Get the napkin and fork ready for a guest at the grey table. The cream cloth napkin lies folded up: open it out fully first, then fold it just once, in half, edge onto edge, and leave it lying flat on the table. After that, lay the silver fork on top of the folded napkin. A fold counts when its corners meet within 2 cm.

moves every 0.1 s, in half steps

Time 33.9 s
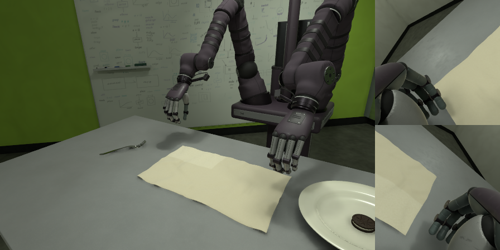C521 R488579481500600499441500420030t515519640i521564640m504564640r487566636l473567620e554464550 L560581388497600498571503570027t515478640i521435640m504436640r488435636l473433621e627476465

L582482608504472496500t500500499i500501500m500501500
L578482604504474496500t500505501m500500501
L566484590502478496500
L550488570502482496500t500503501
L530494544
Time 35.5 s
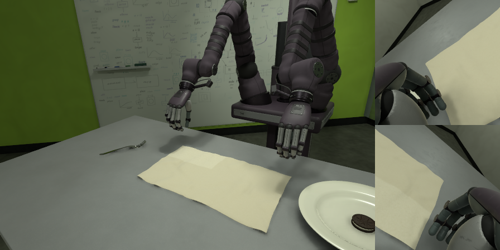C521 R491585471500600500441500420027t515521639i521563640m504563640r487565636l473567620e555469539 L568584408500600500558500581028t515479640i521436640m504437641r488436636l473433621e617468490

R524546422 L456546504500504500500
R522544428 L458544504
R518540444 L468540502
R512534462 L478534502
R508528478 L488528502
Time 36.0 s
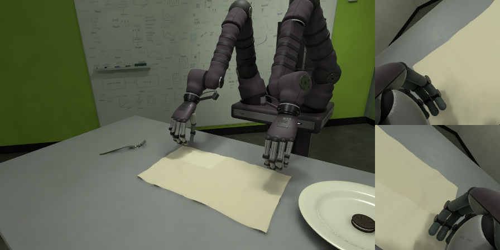C521 R495594457500600500441500420028t515520639i521563640m504563640r487565636l473567620e557476525 L561593408500600500560500580028t515479640i521436640m504437641r488436636l473433621e607474488

R506524486 L494524502
R504522492 L496522502
R502522496 L498524502
R500524500 L498524502
R500524502 L500524502
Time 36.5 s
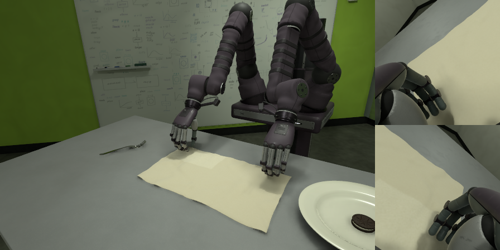C521 R495599455500600499441500420028t515520639i521563640m504563640r487565636l473567620e557479522 L559599408500600500560500580028t515479640i521436640m504437641r488436636l473433621e603478487

R500524502 L502524502
R502522500 L502522500
R502516500
hold
L500506502
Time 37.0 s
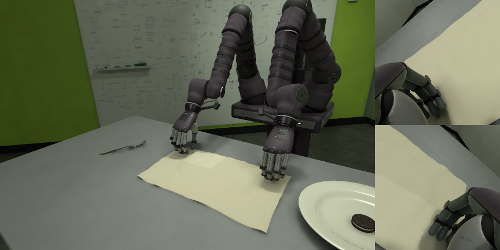C521 R495602455500600499441499420028t515520639i521563640m504563640r487565636l473567620e556481520 L559602408500600500560500580028t515479640i521436640m504437641r488436636l473433621e600480486

Rt501502500i500499500r500494500l500494500
Rt501506500i500497500m500499500
Rt501510499i500496499m500498499 L502506502
Li500500501
R502506504t501504500m500498500r500498500l500498500 L502504502
